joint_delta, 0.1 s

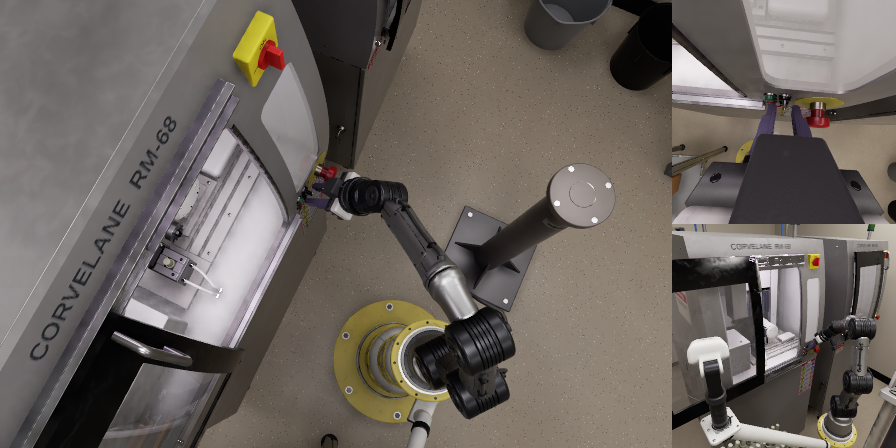R joints 39 -15 30 106 37 37 -65, 365 -182 57, 57 1 -82, 1 -100 0, 22. Camera 195 95 1236, 9 -20 -98, -90 -43 1

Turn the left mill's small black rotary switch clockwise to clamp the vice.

R499499500501499498503500
